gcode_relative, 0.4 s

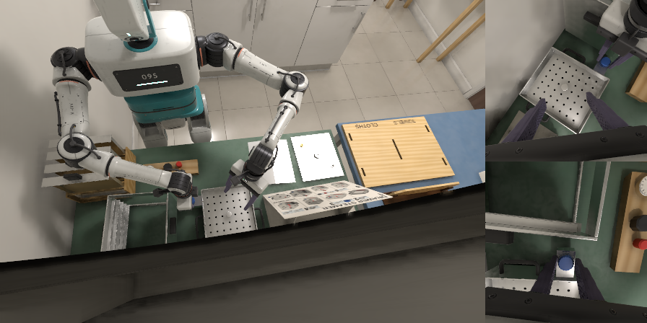R 489 34 83, -1 1 -100, -99 17 1, 39. L 545 216 193, 20 -28 -94, -81 -58 0, 90. Base. Camera 741 124 1056, -36 16 -92, 23 97 8

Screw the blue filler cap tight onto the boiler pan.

T1 G91 G1 X0.0 Y0.0 Z0.0 A0.0 B0.0 C-2.2 S27.2
